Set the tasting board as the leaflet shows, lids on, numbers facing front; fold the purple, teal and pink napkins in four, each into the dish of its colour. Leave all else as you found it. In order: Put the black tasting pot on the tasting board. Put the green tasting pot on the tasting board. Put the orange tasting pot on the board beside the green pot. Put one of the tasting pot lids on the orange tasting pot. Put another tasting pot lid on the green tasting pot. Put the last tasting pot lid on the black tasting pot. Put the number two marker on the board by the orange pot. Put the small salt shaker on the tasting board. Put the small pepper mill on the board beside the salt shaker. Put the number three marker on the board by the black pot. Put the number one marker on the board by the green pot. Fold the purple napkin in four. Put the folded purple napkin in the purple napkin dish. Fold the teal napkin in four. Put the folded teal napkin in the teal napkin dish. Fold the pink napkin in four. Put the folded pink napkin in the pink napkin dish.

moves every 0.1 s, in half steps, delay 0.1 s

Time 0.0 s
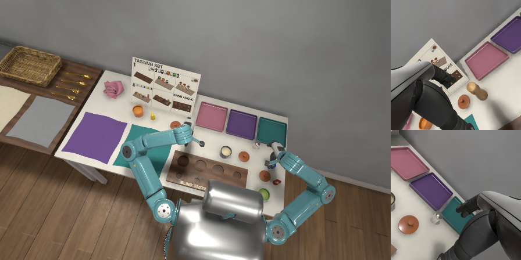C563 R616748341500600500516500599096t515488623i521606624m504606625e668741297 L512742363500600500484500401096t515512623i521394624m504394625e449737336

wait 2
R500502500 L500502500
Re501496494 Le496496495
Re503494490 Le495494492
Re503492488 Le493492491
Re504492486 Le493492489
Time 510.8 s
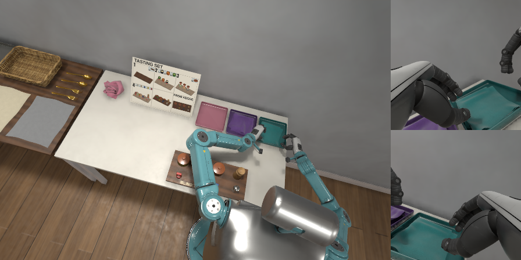C563 R658781378471579553533456584025t515527624i521567625m504566625e700768269 L625781387558579519467544416026t515473624i521433625m504433625e522728347

R502496501
L499500502
hold
hold
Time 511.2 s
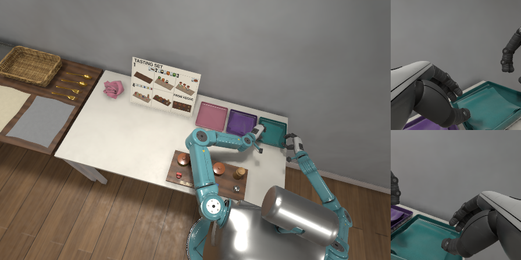C563 R658779378470579553533456584025t515527624i521567625m504566625e700767270 L625779387558579519467544416026t515473624i521433625m504433625e521727347

hold
R501494494497500498500m500501500 L495496501501498503500t500501500
R504484486494500494500t500498500i500502500m500503500e515480502 L487492502500498507500t500503500i500498500m500498500
R508470475489502491500e524466503 L474484501499498513500
R513458466484502488500t500497500i500503500m500503500 L465476500499496518500i500498500m500498500
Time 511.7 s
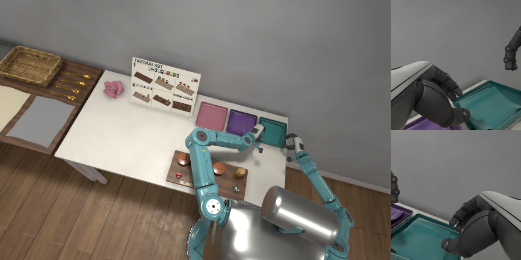C563 R658778377471581552532457584026t515527624i521567625m504567625e701765270 L624779387556580520467543416026t515474624i521433625m504433625e521725347

R516446458479500485500t500496500i500503500m500503500 L457470502501494522500t500503500i500497500m500497500
R516440454478500482500t500497500 L451468504501494526500t500502500e488426488
R518438450476502481500t500496500i500504500m500504500 L449468504500494528500t500504500i500495500m500495500
R518440450474502480500m500502500 L449466504500494528500t500502500i500498500m500498500
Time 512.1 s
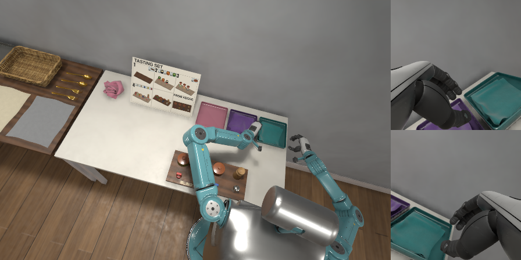C563 R662768368481589541529466589034t515523624i521571625m504571625e707755271 L614773388542588522464538415033t515477624i521429625m504429625e518713346

R518440450474500480500t500495500i500505500m500505500e509466512 L449468504500494528500t500505500i500495500m500495500e484454484
R517440452476500481500t500498500i500502500m500502500e509442517 L451468504500494528500t500502500i500498500m500499500e483464485
R514444457477502484500t500495500i500504500m500505500e510434515 L455472501499494525500t500505500i500495500m500495500e486474485
R515450463480502486500t500498500i500502500m500502500 L459474503499494521500t500502500i500499500m500499500e486482489
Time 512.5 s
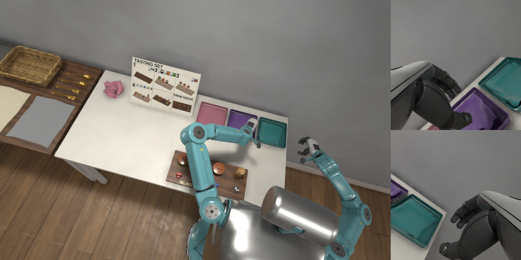C563 R666757358493596527526476594041t515519624i521575625m504575625e710745274 L604767389526594523461532414040t515481624i521425626m504425625e515702342

R509464473486500489500t500496500i500503500m500504500 L470482503500496516500t500504500i500497500m500496500e486488492
R506478482491500492500i500502500 L483490501500498512500
R502490492 L493494500
R501496498498500499500 Li500499500
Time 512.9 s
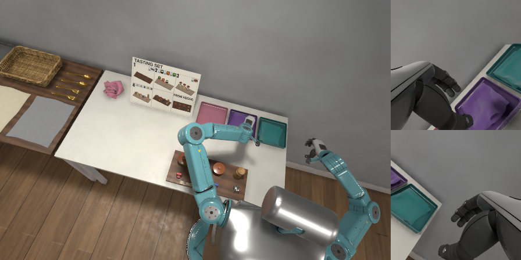C563 R669748350503599514525485596049t515515624i521578625m504579625e710736276 L596763389511597524460526412048t515484624i521422626m504421625e512699340

hold
hold
hold
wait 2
B500503500
